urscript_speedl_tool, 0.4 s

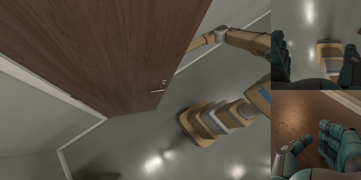R 108 674 509, -71 -54 -46, -67 72 17, 15, tips 0 -21 180, 43 19 183, 14 19 183, -14 19 183, -43 19 183. L 454 939 -363, 0 100 0, -56 0 83, 156, tips 0 97 180, 43 -93 183, 14 -93 183, -14 -93 183, -43 -93 183. Camera 1934, -4 93 37, 100 4 0

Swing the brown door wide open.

speedl(in_tool([-0.107, -0.027, 0.098, 0.05, -0.05, 0.06]), a=5) # right
rq_move(231) # right
set_thumb([0.000, 0.000, 0.000]) # right
set_index([0.000, -0.003, 0.000]) # right
set_middle([0.000, -0.003, 0.000]) # right
set_ring([0.000, -0.003, 0.000]) # right
set_little([0.000, -0.003, 0.000]) # right
speedl(in_tool([0.001, 0.002, 0.000, 0.00, 0.00, 0.00]), a=5) # left
rq_move(0) # left
set_thumb([0.000, 0.000, 0.000]) # left
set_index([0.000, 0.000, 0.000]) # left
set_middle([0.000, 0.000, 0.000]) # left
set_ring([0.000, 0.000, 0.000]) # left
set_little([0.000, 0.000, 0.000]) # left
